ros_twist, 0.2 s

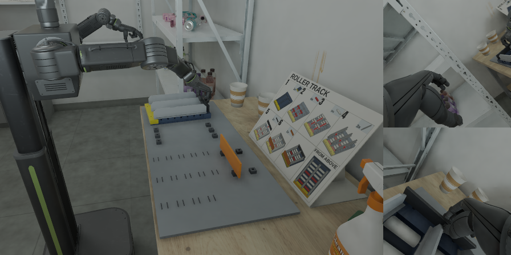R 641 30 59, 4 -1 -100, 100 -3 4, 0, tips 12 34 105, 20 46 105, 5 46 105, -9 36 47, -18 35 43. L 378 436 279, 30 -1 -95, -95 1 -30, 63, tips 12 -1 104, 20 -77 105, 5 -77 106, -8 -34 56, -18 -33 50. Base. Camera 252 -1100 541, 25 85 -46, 96 -28 0

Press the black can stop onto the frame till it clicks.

right_twist: {linear: {x: 0.000, y: 0.002, z: -0.024}, angular: {x: 0.00, y: 0.00, z: 0.00}}
right_gripper: {position: 0.000}
right_thumb: {thumb_x: 0.000, thumb_y: 0.000, thumb_z: 0.000}
right_index: {index_x: 0.000, index_y: 0.000, index_z: 0.000}
right_middle: {middle_x: 0.000, middle_y: 0.000, middle_z: 0.000}
right_ring: {ring_x: 0.000, ring_y: 0.000, ring_z: 0.000}
right_little: {little_x: 0.000, little_y: 0.000, little_z: 0.000}
left_twist: {linear: {x: 0.000, y: 0.000, z: 0.000}, angular: {x: 0.00, y: 0.00, z: 0.00}}
left_gripper: {position: 0.063}
left_thumb: {thumb_x: 0.000, thumb_y: 0.000, thumb_z: 0.000}
left_index: {index_x: 0.000, index_y: 0.000, index_z: 0.000}
left_middle: {middle_x: 0.000, middle_y: 0.000, middle_z: 0.000}
left_ring: {ring_x: 0.000, ring_y: 0.000, ring_z: 0.000}
left_little: {little_x: 0.000, little_y: 0.000, little_z: 0.000}
cmd_vel: {linear: {x: 0.000, y: 0.000}, angular: {z: 0.00}}
